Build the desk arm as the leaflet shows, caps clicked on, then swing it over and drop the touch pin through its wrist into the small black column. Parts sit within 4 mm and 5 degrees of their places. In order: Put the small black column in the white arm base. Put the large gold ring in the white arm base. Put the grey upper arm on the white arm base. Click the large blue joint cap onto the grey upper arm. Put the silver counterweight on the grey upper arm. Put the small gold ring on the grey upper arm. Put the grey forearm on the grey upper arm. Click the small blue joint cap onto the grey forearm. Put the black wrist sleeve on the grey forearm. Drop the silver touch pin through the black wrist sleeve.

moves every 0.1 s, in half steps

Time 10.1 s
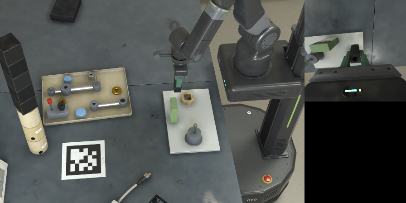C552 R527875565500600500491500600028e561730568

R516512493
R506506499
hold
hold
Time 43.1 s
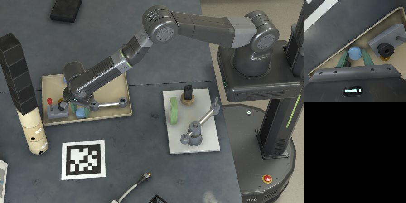C552 R430899545500600500407500537043e506788556

R502498502500500500490
R502498502500500500490
R502498500500500500490
R502498500
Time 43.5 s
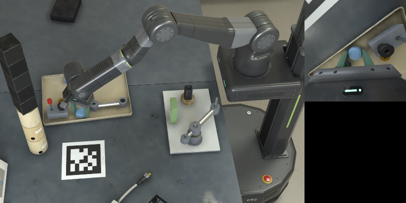C552 R430900545500600500407500537043e506788556

hold
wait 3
R502478500
R506456499
R526438493
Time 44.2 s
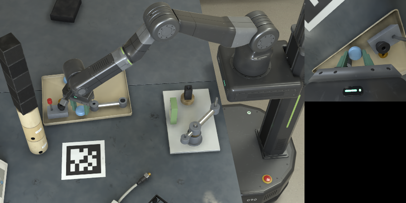C552 R431894544500600500407500537043e507785556

R548434488
R572436481
R592444475
R603454470
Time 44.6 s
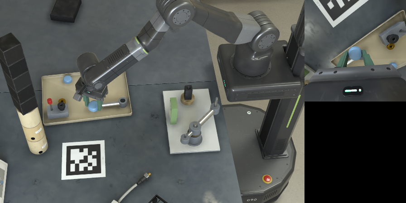C552 R447881540499600500407499537043e518768555

R607462470
R607470470
R609474471
R609476469
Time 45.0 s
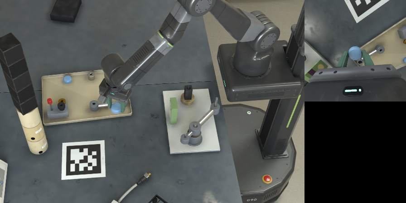C552 R467876534499600500407499537043e532753553

R609476469
R609476469
R609476469
R609476469
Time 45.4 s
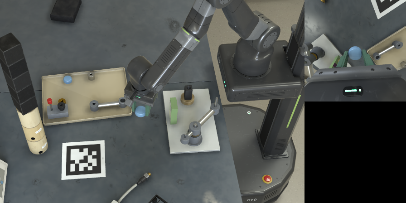C552 R493870526499600500407499537043e547743551

R611476471
R611478471
R611478471
R609482469
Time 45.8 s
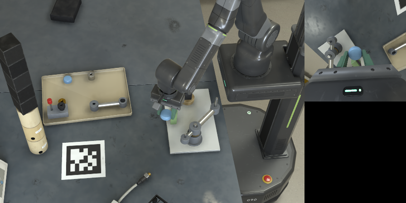C552 R516866519499600500407499537043e563735550

R605486470
R592496475
R572504481
R541510489
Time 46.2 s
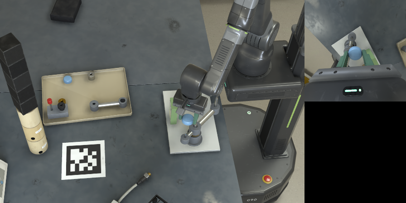C552 R534866514499600500407499537043e574732550

R517510496
R504506501
hold
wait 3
R499500504
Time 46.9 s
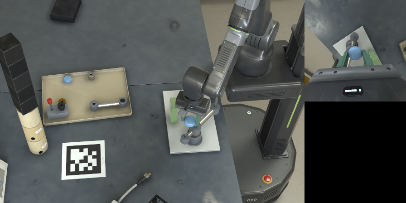C552 R535867514500600500407500537043e574732549

hold
hold
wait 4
R511504505
R523508509
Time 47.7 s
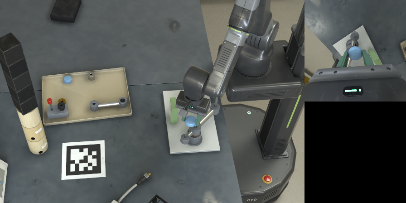C552 R535868514500600500407500537043e574732548

R528512510
R525512510
R517516508
R507518504
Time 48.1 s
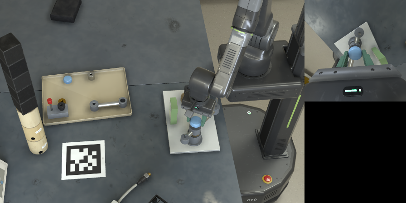C552 R540871516500600500407500537043e576732547

R502520502
R500520502
R502516502
R502514502
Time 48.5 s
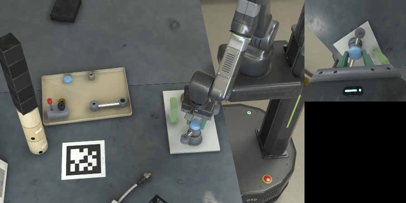C552 R540875516500600500407500537043e574734544

R500512502
R500510502
R500510502
hold
R500502502
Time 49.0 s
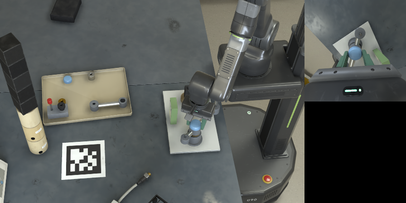C552 R540876516500600500407500537043e574735543

R502494502
R502492502
hold
hold
R502498502
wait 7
R502498502500500500517
hold
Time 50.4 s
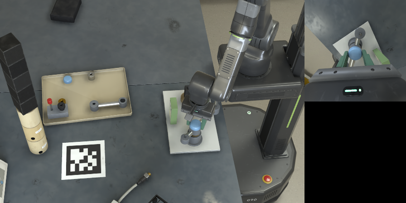C552 R540876516500600500407500537043e574735543

hold
hold
hold
hold
hold
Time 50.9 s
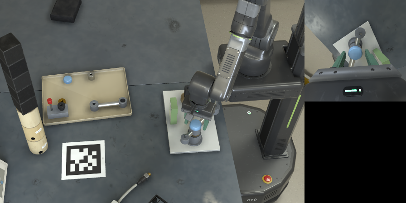C552 R541875516500600500407500537060e574735543

R500500500
hold
hold
R500494502
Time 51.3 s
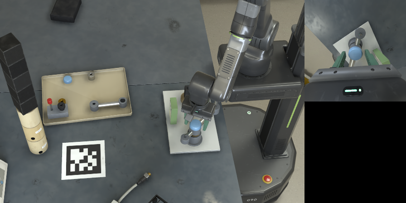C552 R541875515500600500407500537060e574735543

R499476504
R499458506
R489452512
R475460519500500500488
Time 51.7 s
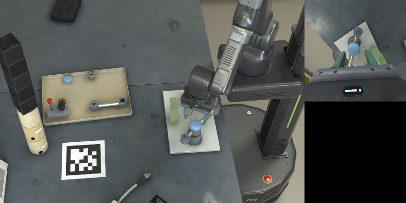C552 R539867517500600500407500537060e576731549

R451472536
R429484554
R414496565500496500500
R411504568500492500500
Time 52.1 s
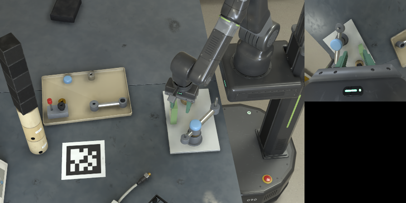C552 R524865528500600500406500535048e570730556

R409510568500492500500
R407514569502492500500
R407518569502494502500
R409518570502494502500
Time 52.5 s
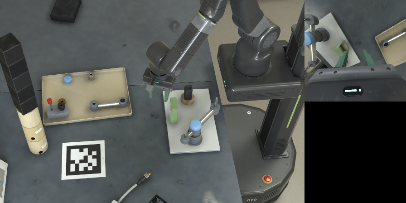C552 R506867541501600500405501530048e557734559

R411518568500494502500
R409518568500494500500
R409518568502496500500
R409518568502496502500
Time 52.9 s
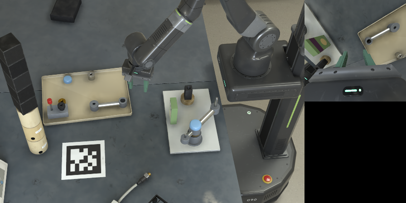C552 R484872557501600500404501526048e543740564

R409516568502494502500
R411516568500494502500
R411516568500494502500
R411518568502494500500
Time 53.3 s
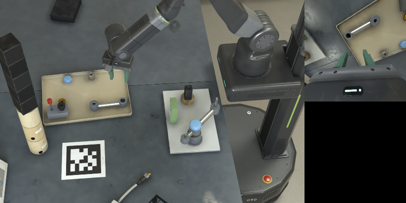C552 R465876571500600499402501522048e530748571

R410518566502494500500
R412520566500492502500
R413522567500494502500
R416526563500496502500
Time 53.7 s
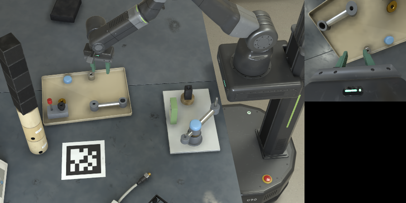C552 R446881585501600500402501517048e517759579

R430530550
R449530538
R472522523
R490514510
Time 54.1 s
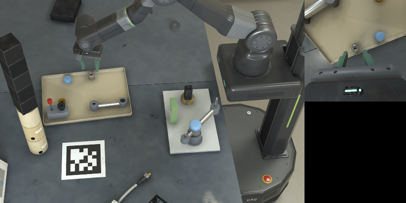C552 R436886592500600499401500517048e509770583

hold
R500500500502500500500
R502498498
hold
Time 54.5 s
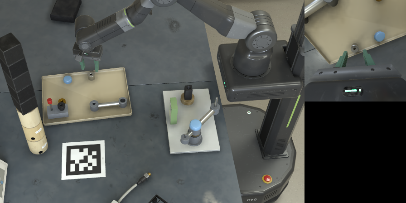C552 R436887592500600500401500517048e508771583

R502502498
R502516498
R505534497
R505546497
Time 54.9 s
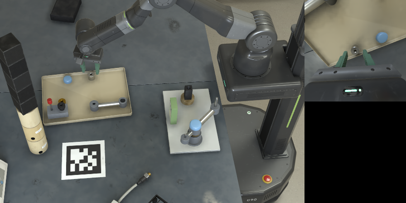C552 R436892592500600500401500517048e507773583

R502548498
R502532498
R502516500
R502504500
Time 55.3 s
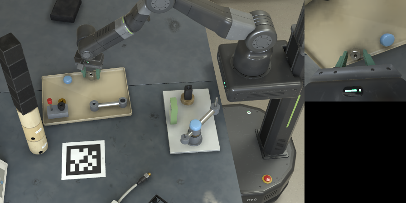C552 R436898592500600500401500517048e505777582

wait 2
R502498498500500500460
R502498500500500500460
R502498500500500500460
hold
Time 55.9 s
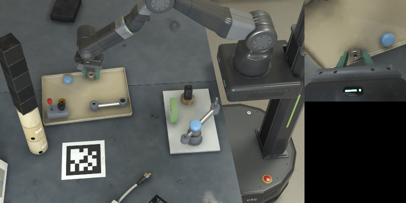C552 R437898592500600500401500517045e505777582

R500498498500500500466
hold
hold
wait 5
R504498499
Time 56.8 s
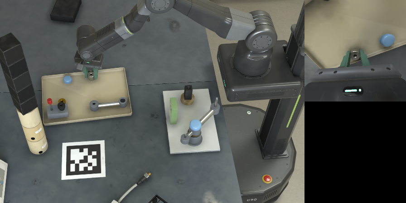C552 R436898592500600500401500517029e505777582

hold
hold
hold
R502480498
R505462497
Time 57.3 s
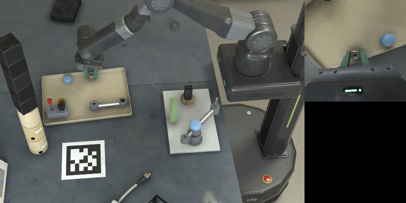C552 R437898592501600500401501517029e505776582

R518450484
R536448467
R556448449
R571454438
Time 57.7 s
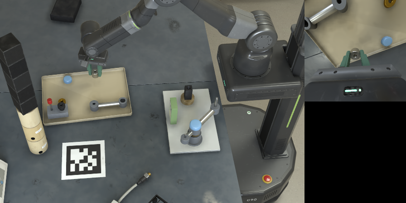C552 R444887585500600500401500517029e512766579

R577462429500504500500
R580466428498506500500
R580470428498504500500
R582474428500504500500
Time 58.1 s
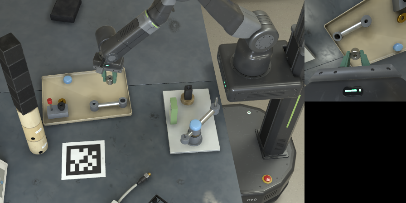C552 R460880570500600500402500520029e524754571

R582476426500504500500
R582476426500504500500
R582476428
R580476428498502498500
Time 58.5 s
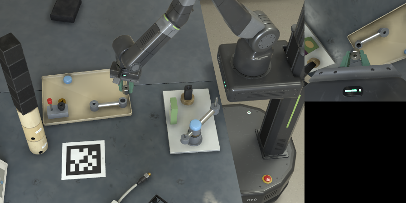C552 R477875554499600501403499522029e536745563

R580476428498504498500
R582476428
R582476428500504500500
R580476428
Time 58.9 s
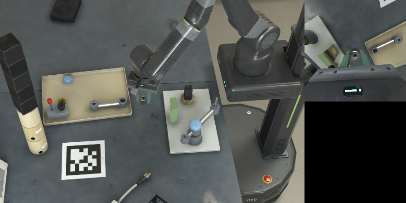C552 R494870538500600501403500525029e549739556

R580478428498504500500
R582478428498504500500
R582478428498504500500
R582478428500504498500
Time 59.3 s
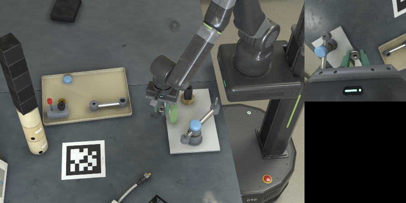C552 R511866522499600500404499528029e562735552

R580482428500504498500
R577488431498504500500
R566498443
R551504456
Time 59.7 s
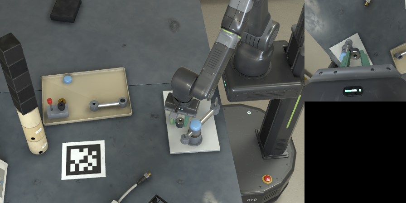C552 R527864508499600500405499530029e571734547

R528508474
R513508488
R504506499
hold
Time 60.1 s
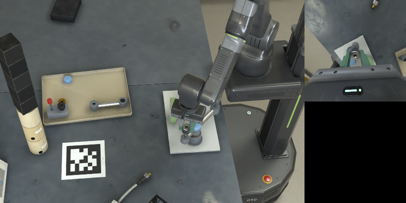C552 R531866504500600500405500530029e573735544

hold
R500498502
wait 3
R499498504
hold
hold
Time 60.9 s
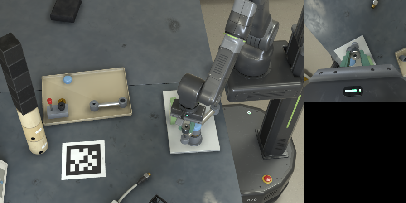C552 R531866504500600500405500530029e572735544

hold
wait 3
R502510500
R502520500
R502524500
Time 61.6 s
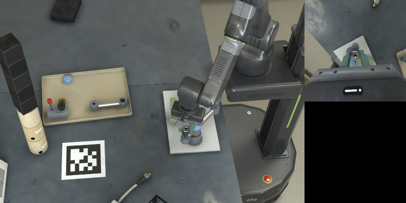C552 R531869504500600500405500530029e572736543

R502520502500500500500
R502520502
R500518502
R500518502
